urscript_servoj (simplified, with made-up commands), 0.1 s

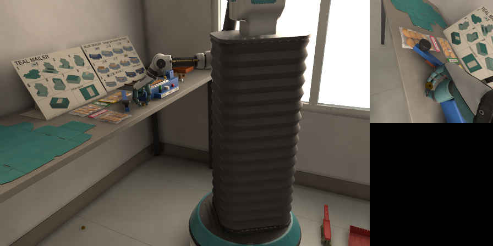R joints 3 2 88 7 -54 -9, 461 -229 796, 0 0 -100, 99 13 0, 16, tips 15 31 124, 24 63 125, 7 61 125, -10 40 65, -21 39 59. Torso joints 459. Base. Camera 395 1231 1277, -9 -92 -38, -99 11 -5
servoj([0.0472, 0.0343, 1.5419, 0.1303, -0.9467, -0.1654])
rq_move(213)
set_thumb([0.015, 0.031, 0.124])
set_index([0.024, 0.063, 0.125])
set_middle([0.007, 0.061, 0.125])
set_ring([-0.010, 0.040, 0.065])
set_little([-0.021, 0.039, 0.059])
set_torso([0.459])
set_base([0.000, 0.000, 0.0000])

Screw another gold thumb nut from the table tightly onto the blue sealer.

servoj([0.0453, 0.0345, 1.5684, 0.1281, -0.9704, -0.1614])
rq_move(252)
set_thumb([0.016, 0.037, 0.123])
set_index([0.024, 0.061, 0.125])
set_middle([0.006, 0.057, 0.124])
set_ring([-0.010, 0.040, 0.062])
set_little([-0.021, 0.039, 0.056])
set_base([0.000, 0.000, -0.0002])
